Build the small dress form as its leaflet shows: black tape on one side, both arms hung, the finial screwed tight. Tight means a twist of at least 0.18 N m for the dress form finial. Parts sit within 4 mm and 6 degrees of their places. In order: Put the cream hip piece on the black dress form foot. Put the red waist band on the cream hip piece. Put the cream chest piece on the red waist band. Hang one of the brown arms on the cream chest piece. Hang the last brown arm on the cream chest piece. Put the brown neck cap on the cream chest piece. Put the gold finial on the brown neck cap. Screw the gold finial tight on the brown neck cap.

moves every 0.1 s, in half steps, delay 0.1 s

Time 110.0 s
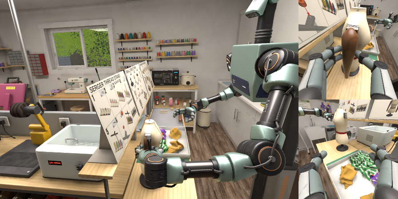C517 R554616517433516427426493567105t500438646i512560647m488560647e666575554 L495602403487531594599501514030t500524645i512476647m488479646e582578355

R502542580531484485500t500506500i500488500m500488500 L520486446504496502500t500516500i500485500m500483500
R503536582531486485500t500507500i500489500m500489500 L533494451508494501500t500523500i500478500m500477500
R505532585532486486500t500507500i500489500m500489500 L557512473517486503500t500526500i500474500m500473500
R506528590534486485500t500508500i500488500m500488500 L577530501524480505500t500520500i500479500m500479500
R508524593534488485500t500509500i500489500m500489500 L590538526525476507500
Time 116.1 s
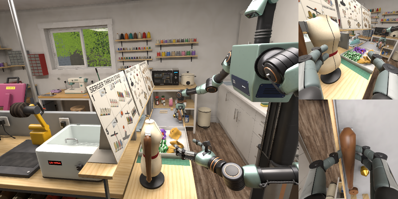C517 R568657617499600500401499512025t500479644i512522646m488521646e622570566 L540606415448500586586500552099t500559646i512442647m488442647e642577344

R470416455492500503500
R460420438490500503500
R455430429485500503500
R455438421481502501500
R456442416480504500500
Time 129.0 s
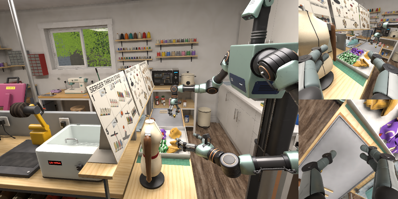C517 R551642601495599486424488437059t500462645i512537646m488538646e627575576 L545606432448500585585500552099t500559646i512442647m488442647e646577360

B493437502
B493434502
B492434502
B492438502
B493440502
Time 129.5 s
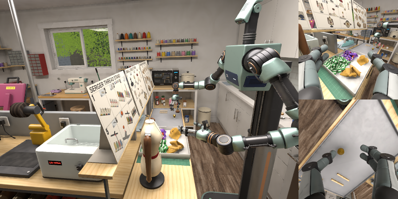C517 R559642635495599486424487436059t500462645i512537646m488538646e635575610 L554606466447501585585500553099t500559646i512442647m488442647e656577393

B494444502
B495453502
B496460501
B497470501
B498482501
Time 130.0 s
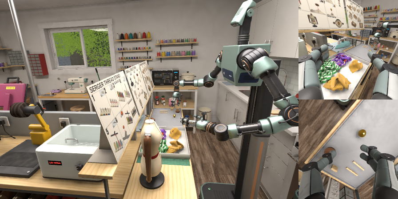C517 R565642661495599486424487436059t500462645i512537646m488538646e641575637 L561606492447501585585501553099t500559646i512442647m488442647e663577421

B499493500
hold
hold
hold
hold
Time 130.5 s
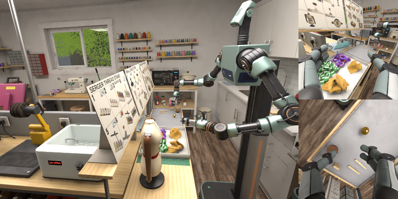C517 R565642662496599486425488436059t500462645i512537646m488538646e642575642 L562606493447500585585500553099t500559646i512442647m488442647e665577425

hold
R513510521504496499500
R522520536510490497500
R527528547516486495500
R529532553519484496500
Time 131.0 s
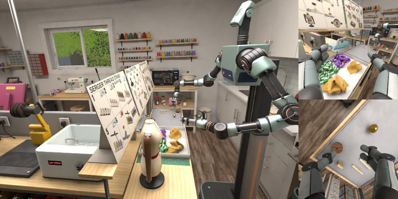C517 R568645669498600491428492431059t500462645i512537646m488538646e642575642 L562606494447500585585500553099t500559646i512442647m488442647e665577426

R522534541513488498500
R513532525509494499500
R507518510
R504504502
hold
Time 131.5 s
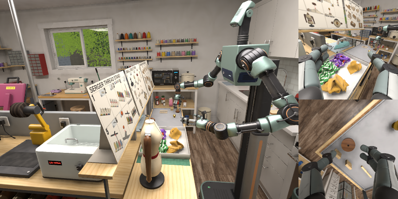C517 R572653677500600500433500426059t500462645i512537646m488538646e641576642 L562606494447500585585500553099t500559646i512442647m488442647e665577426

hold
hold
hold
R500514497500498500500
R499532496500496500500
R499542496
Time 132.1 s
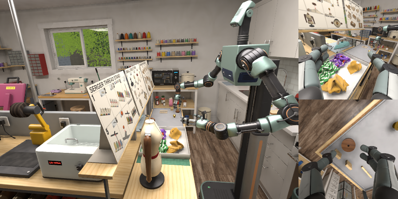C517 R572654677500600500433500426059t500462645i512537646m488538646e641576641 L562606494447500585585500553099t500559646i512442647m488442647e665577426

R500544497500498500500
R500538497
R502526499
R503514498
hold
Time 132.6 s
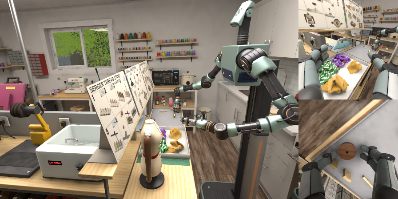C517 R572665676500600500435500424059t500462645i512537646m488538646e634577637 L562606494447500585585500553099t500559646i512442647m488442647e665577426

R503500500
hold
hold
Rt500508500i500492500m500492500
Rt500512500i500488500m500488500
Rt500512500i500488500
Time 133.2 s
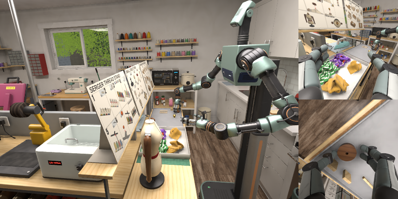C517 R572666676500600500435499424053t500465645i512535646m488535646e634577637 L562606494447500585585500553099t500559646i512442647m488442647e665577426

Rt500501500i500499500m500499500
Rt500504499i500497499m500497499
Rt500509498i500493499m500494499
Rt500513497i500490498m500490498
hold
Rt500512497i500489498m500490498
hold
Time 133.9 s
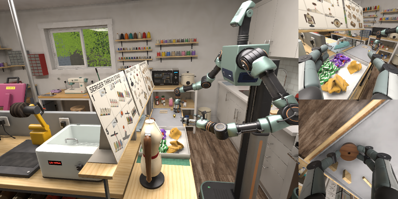C517 R572666676500600500434500424038t500473645i512529646m488528646e634577637 L562606494447500585585500553099t500559646i512442647m488442647e665577426

hold
R503474500i500489498
R499450496
R482444471497502500500t500510497i500491498m500492498
R462454444493502500500t500511497i500490498m500491498
R446456426493502498500t500510497i500491498m500492498
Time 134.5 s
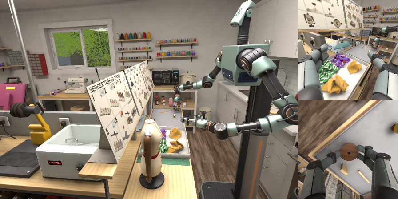C517 R569657672500600498434499425038t500473645i512528646m488528646e638577638 L562606494447500585585500553099t500559646i512442647m488442647e665577426

R441454419495504496500t500508498i500492499m500494499
R439450420
R442448421499500498500
R449450420i500492498
R449448416497500500500
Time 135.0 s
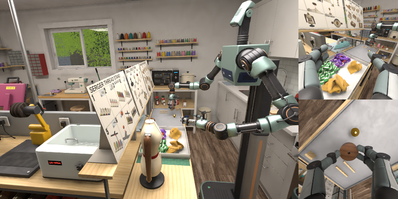C517 R553644651502600495433498426039t500473645i512528647m488528646e629580630 L562606494447500585585500553099t500559646i512442647m488442647e665577426

R452450414494498499500
R454452413494496499500
R459452413494496499500
R464448413494496502500
R468448415492496503500
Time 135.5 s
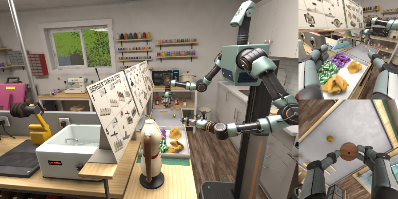C517 R540631627502600491435495424038t500472645i512528647m488528646e617581616 L562606494447500585585500553099t500559646i512442647m488442647e665577426

R473450418491496501500
R479456434493498500500
R486466453
R494482478
R500494493498498501500
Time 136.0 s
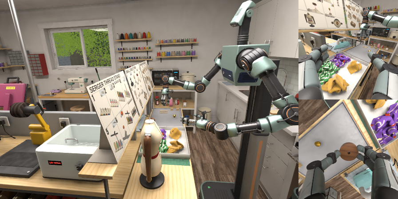C517 R534620609502599486436491423038t500472645i512528647m488528646e610580605 L562606494447500585585500553099t500559646i512442647m488442647e665577426

hold
hold
hold
hold
B500503501
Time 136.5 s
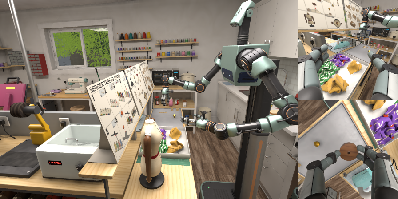C517 R534620609501599486437490423038t500472645i512528647m488528646e610580605 L562606494447500585585500553099t500559646i512442647m488442647e665577426

B500510503
B499519506
B499529510
B499538514
B498546517
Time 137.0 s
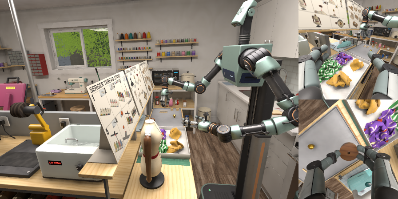C517 R531620597502599485439489422038t500472645i512528647m488528646e607580596 L562606483445501583583501555099t500559646i512442647m488442647e666577418

B497553519
B497559520
B497563522
B497566524
B497568525
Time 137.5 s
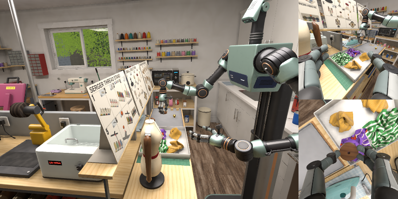C517 R524620554503599486445490417038t500472645i512528647m488528646e601580562 L564606443438501579579500562099t500559646i512442647m488442647e672577389

B497566523
B497565523
B497562522
B497558521
B498552518
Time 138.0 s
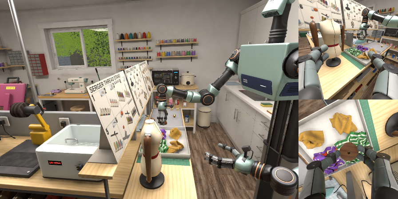C517 R520620505504599487453490412038t500472645i512528647m488528646e596580520 L570606398432500573573500568099t500559646i512442647m488442647e683577354

B498543515
B498535513
B499526510
B500516506
hold
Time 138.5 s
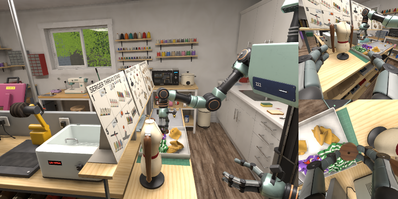C517 R520619478505599487457490410038t500472645i512528647m488528646e595580494 L575606373428500569569500572099t500559646i512442647m488442647e691577333

hold
hold
hold
hold
hold
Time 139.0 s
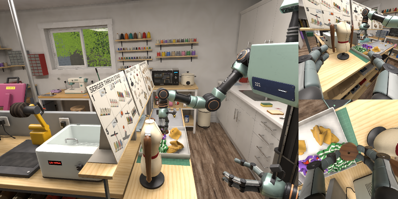C517 R520620478505599486457490410038t500472645i512528647m488528646e595580492 L575606374428501569569501572099t500559646i512442647m488442647e691577331

R486476501499502506500
R463454507498504511500
R447434512496504515500
R441424511496504518500
R441412504495504521500
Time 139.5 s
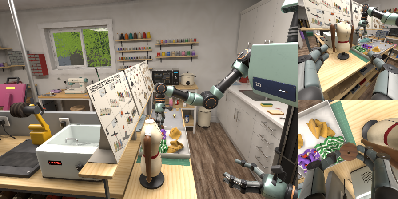C517 R511609479496599485456485411038t500472645i512528647m488528646e590576493 L575606373428500569569500572099t500559646i512442647m488442647e691577331

R445410496494502519500
R446408487494500519500
R447408479493500518500
R451410467493498518500
R457414457493496515500
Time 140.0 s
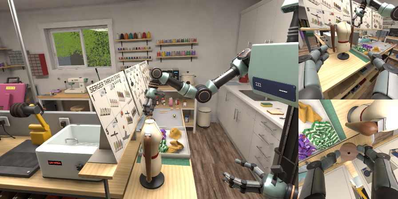C517 R495585475479596479459472413038t500472645i512528647m488528646e580565492 L575606373428500569569500572099t500559646i512442647m488442647e691577331

R464420444495496511500
R469424434496494508500
R478430422498492504500
R489440414502490499500
R501454403506488495500
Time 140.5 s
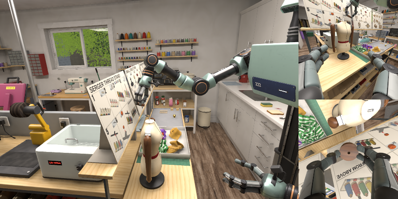C517 R486565457474593475466467412038t500472645i512528647m488528646e571551482 L575606373428500569569500572099t500559646i512442647m488442647e691577331

R513466399512488489500
R528486410517490483500
R541504421524492478500
R547526446525496477500
R544536473525500480500
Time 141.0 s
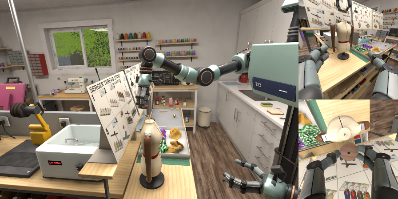C517 R492561433491599489471486405038t500472645i512528647m488528646e569534463 L575606373428500569569500572099t500559646i512442647m488442647e691577331

R530544493517502485500
R514544502507502492500
R506528505
R505508504
hold
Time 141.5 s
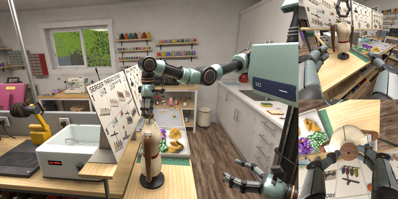C517 R497571431500600499469499405038t500472645i512528647m488528646e570532458 L575606373428500569569500572099t500559646i512442647m488442647e691577331

R504498502
hold
hold
hold
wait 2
R504496505
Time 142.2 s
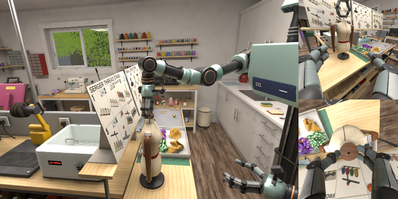C517 R497571431500600499470499405038t500472645i512528647m488528646e570533458 L575606373428500569569500572099t500559646i512442647m488442647e691576331

R505496506
R505498506
hold
hold
hold
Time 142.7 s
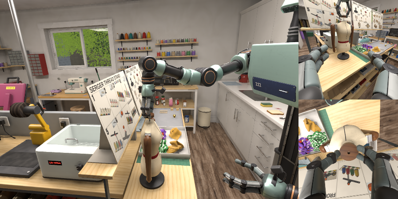C517 R498571431500600499470499405038t500472645i512528647m488528646e570533458 L575606373428500569569500572099t500559646i512442647m488442647e691576331

R504500505500500497500
R504504509
R504506509499500498500
R505510506
R505508504
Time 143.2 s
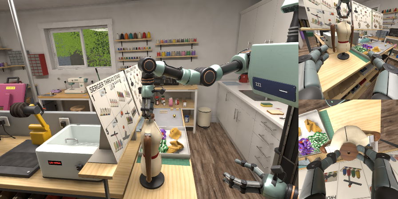C517 R498572432501600499469499405038t500472645i512528647m488528646e570533459 L575606373428500569569500572099t500559646i512442647m488442647e691577331

R504508502
R504510502
R504510502
R502510503
R504510505
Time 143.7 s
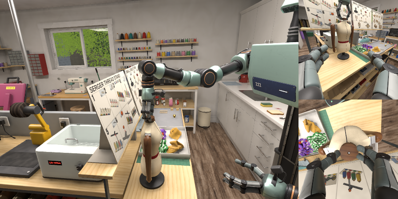C517 R498575432501600499470499405038t500472645i512528647m488528646e570535459 L575606373428500569569500572099t500559646i512442647m488442647e691577331

R504508505
R502508503
R504506502
hold
Rt500509498i500490497
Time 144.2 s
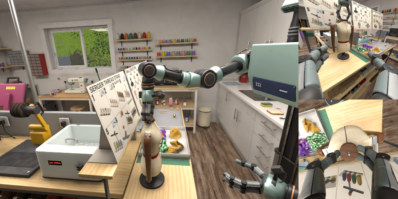C517 R498578432501600499469499405038t500472645i512528646m488528646e571536459 L575606373428500569569500572099t500559646i512442647m488442647e691576331

R502502503t500511497i500489497m500492499
Rt500512497m500491499
Ri500489497
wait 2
Rt500509498i500492498m500494499
Rt500503500i500498500m500498500
Rt500499500i500501500m500501500
Rt500498500i500502500m500502500
Rt500497500i500503500m500504500
Rt500495500i500504500m500505500
Rt500488500i500511500m500511500
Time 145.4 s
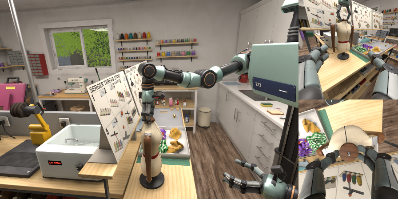C517 R498578432501600499470499405043t500470645i512530646m488530647e571536459 L575606373428500569569500572099t500559646i512442647m488442647e691577331

Rt500490500i500509500
hold
Ri500503500
hold
Rt500499500
R502492503
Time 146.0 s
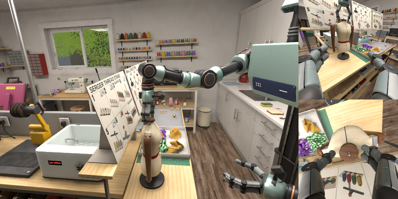C517 R498578432501600499470499405064t500459645i512540646m488540647e571536459 L575606373428500569569500572099t500559646i512442647m488442647e691576331

R499472508498500501500
R491454519495500504500
R474448546488500511500
R461454573482498516500
R458464592477492516500
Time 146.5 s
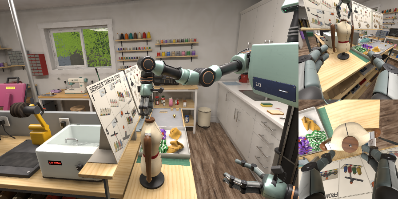C517 R495570436497600495470494405065t500459645i512540646m488540647e569535462 L575606372428500569569500572099t500559646i512442647m488442647e691576331

R466478599477486516500
R484502601482482516500
R500524599485480513500
R513546589491482509500
R521560579495484504500
